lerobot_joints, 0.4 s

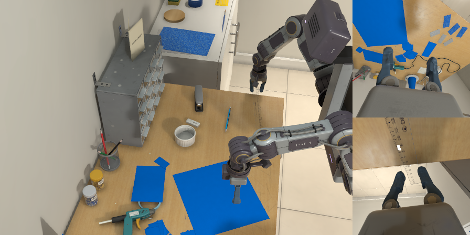R joints 147 46 -33 101 14 -25 32, 261 -515 21, 0 0 -100, 100 -2 0, 27. L joints 159 2 -7 86 -1 -73 -6, 426 268 306, 0 0 -100, 0 100 0, 72. Torso joints 380. Base. Camera 554 1058 1400, 4 -71 -71, -100 -4 -2
{"right_j1.pos": 147.1, "right_j2.pos": 46.4, "right_j3.pos": -33.1, "right_j4.pos": 101.0, "right_j5.pos": 13.6, "right_j6.pos": -25.0, "right_j7.pos": 31.6, "right_grip.pos": 38, "left_j1.pos": 159.2, "left_j2.pos": 2.2, "left_j3.pos": -6.7, "left_j4.pos": 85.7, "left_j5.pos": -1.2, "left_j6.pos": -73.4, "left_j7.pos": -5.9, "left_grip.pos": 100, "t1.pos": 379.9, "forward.pos": 0.0, "left.pos": 0.0, "turn_left.pos": 0.0}

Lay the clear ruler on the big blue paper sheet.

{"right_j1.pos": 145.7, "right_j2.pos": 47.9, "right_j3.pos": -34.0, "right_j4.pos": 95.9, "right_j5.pos": 12.7, "right_j6.pos": -27.9, "right_j7.pos": 29.6, "right_grip.pos": 58, "left_j1.pos": 159.2, "left_j2.pos": 2.2, "left_j3.pos": -6.7, "left_j4.pos": 85.8, "left_j5.pos": -1.2, "left_j6.pos": -73.3, "left_j7.pos": -5.9, "left_grip.pos": 100, "t1.pos": 380.0, "forward.pos": -0.1, "left.pos": 0.0, "turn_left.pos": 0.0}
